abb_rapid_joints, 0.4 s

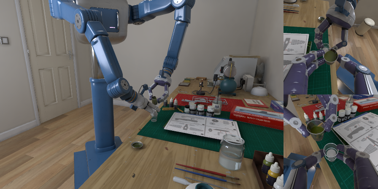R joints 77 -21 49 72 -52 -54, 486 154 799, -21 77 -60, 96 26 0, 26, tips 0 -21 144, 12 23 146, -12 21 145. L joints 103 25 113 112 -41 -100, 446 187 846, 35 -58 -74, -78 -62 11, 27, tips 0 22 145, 12 -23 146, -12 -21 145. Torso joints 844. Camera 1170 -185 1086, -89 37 -26, 38 93 0
T_ROB_R: MoveAbsJ [77.4,-21.0,49.3,71.7,-51.9,-53.9], vmax, fine, tool0;
T_ROB_R: g_MoveTo 25.8;
T_ROB_R: Set_thumb [0.0,-21.3,144.4];
T_ROB_R: Set_index [11.5,22.5,146.1];
T_ROB_R: Set_middle [-11.5,20.6,145.4];
T_ROB_L: MoveAbsJ [102.7,25.2,112.8,112.0,-40.8,-100.0], vmax, fine, tool0;
T_ROB_L: g_MoveTo 26.5;
T_ROB_L: Set_thumb [0.0,21.8,144.6];
T_ROB_L: Set_index [11.5,-23.2,146.2];
T_ROB_L: Set_middle [-11.5,-20.6,145.4];
Set_torso [843.9];

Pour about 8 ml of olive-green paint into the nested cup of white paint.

T_ROB_R: MoveAbsJ [77.0,-21.0,48.8,71.4,-51.9,-53.5], vmax, fine, tool0;
T_ROB_R: g_MoveTo 11.0;
T_ROB_R: Set_thumb [0.0,-7.7,139.4];
T_ROB_R: Set_index [11.5,9.8,142.2];
T_ROB_R: Set_middle [-11.5,11.5,142.7];
T_ROB_L: MoveAbsJ [105.6,16.6,108.6,103.0,-28.9,-76.5], vmax, fine, tool0;
T_ROB_L: g_MoveTo 11.8;
T_ROB_L: Set_thumb [0.0,11.9,141.5];
T_ROB_L: Set_index [11.5,-13.0,143.4];
T_ROB_L: Set_middle [-11.5,-14.3,143.5];
